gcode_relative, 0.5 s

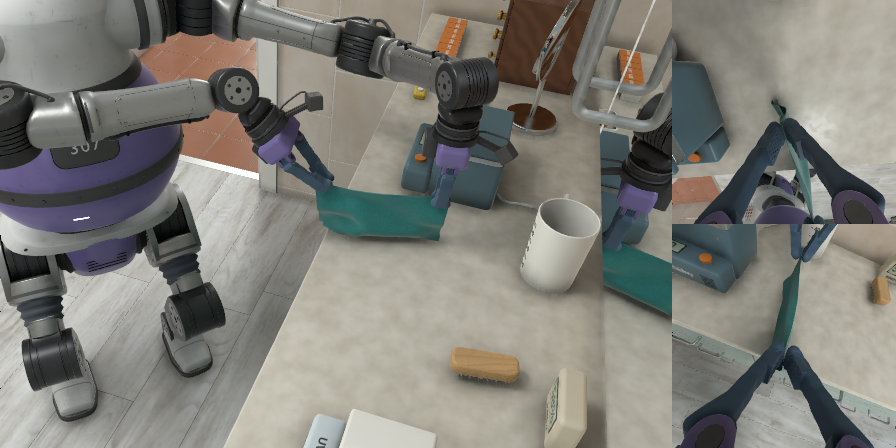R 463 325 957, 41 57 -71, 81 -59 0, 2. L 576 486 955, 1 1 -100, 81 -58 0, 2. Camera 1182 -81 1599, -64 39 -66, 47 88 7

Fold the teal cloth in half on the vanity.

T1 G91 G1 X56.2 Y-55.0 Z-24.6 A-0.1 B-0.5 C-7.3 S0.6
T2 G91 G1 X76.2 Y-71.0 Z-24.1 A4.7 B-3.1 C-7.0 S0.4
